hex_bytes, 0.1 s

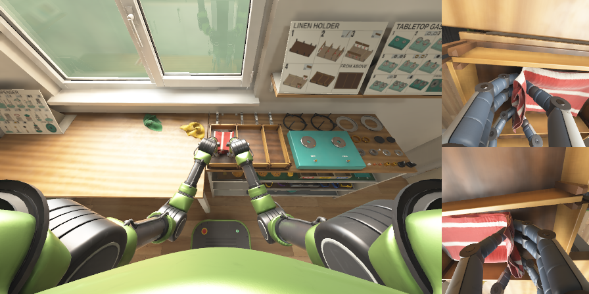R 58 816 457, -16 98 8, -5 7 -100, 1, tips 0 -16 145, 12 2 148, -12 1 147. L -29 814 456, 15 99 7, 0 -7 100, 0, tips 0 16 145, 12 -1 147, -12 -1 147. Base. Head 0 58. Camera 1640, 0 85 53, 100 0 0

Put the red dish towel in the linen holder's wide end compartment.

8068138167A680880BFFF8008008008008008008008008008027F081184C8017F9FFF800800800800800800800800800800800800800800
